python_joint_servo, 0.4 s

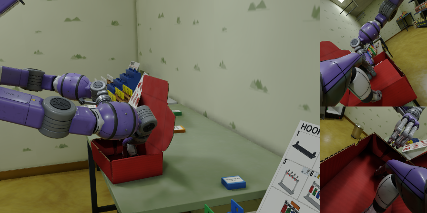R joints 96 11 -69 36 -78 74 96, 606 -34 815, 2 2 -100, -14 99 2, 96, tips 15 -9 123, 21 106 124, 4 107 125, -13 106 122. L joints 97 48 -80 76 -43 54 102, 560 121 899, 6 -38 -92, -14 91 -39, 40, tips 15 -21 124, 22 -76 126, 4 -75 126, -12 -73 122. Torso joints 406. Base. Camera 345 -1295 1305, 28 94 -21, 96 -29 -3
right.servo_j([1.677, 0.191, -1.203, 0.626, -1.353, 1.285, 1.674])
right.gripper.move(0.096)
right.move_thumb(0.015, -0.009, 0.123)
right.move_index(0.021, 0.106, 0.124)
right.move_middle(0.004, 0.107, 0.125)
right.move_ring(-0.013, 0.106, 0.122)
left.servo_j([1.693, 0.830, -1.400, 1.331, -0.756, 0.935, 1.774])
left.gripper.move(0.040)
left.move_thumb(0.015, -0.021, 0.124)
left.move_index(0.022, -0.076, 0.126)
left.move_middle(0.004, -0.075, 0.126)
left.move_ring(-0.012, -0.073, 0.122)
torso.move(0.406)
base.move(0.000, 0.000, 0.000)

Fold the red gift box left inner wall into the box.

right.servo_j([1.676, 0.162, -1.221, 0.575, -1.370, 1.294, 1.655])
right.move_thumb(0.014, -0.008, 0.123)
right.move_middle(0.006, 0.102, 0.127)
right.move_ring(-0.013, 0.107, 0.122)
left.servo_j([1.821, 0.714, -1.592, 1.288, -1.008, 0.939, 1.980])
left.gripper.move(0.037)
left.move_index(0.021, -0.073, 0.125)
left.move_middle(0.004, -0.073, 0.125)
